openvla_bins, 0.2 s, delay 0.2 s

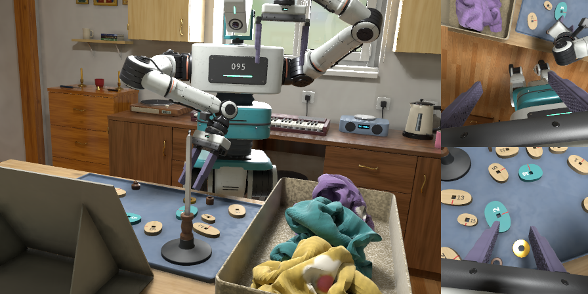R -94 111 1275, -43 88 -20, -71 -20 68, 57. L 186 -272 1304, -4 97 25, -100 -4 -3, 128. Base. Camera 514, 4 -97 -25

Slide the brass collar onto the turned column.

128 141 137 128 130 128 115 128 128 128 128 128 128 255 128 128 128
